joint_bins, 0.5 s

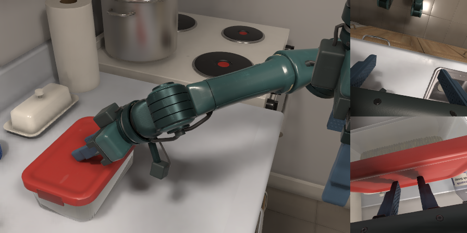R joints 112 -7 -117 47 -99 55 -117, 714 33 87, 78 0 -62, 0 100 -1, 31. L joints 140 28 -88 87 136 -115 70, 333 113 270, 0 0 -100, 0 100 0, 110. Torso joints 256. Camera 393 441 511, 28 -77 -58, -93 -36 3

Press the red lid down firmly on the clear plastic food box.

138 147 130 146 129 129 124 72 128 128 128 129 128 128 129 255 128
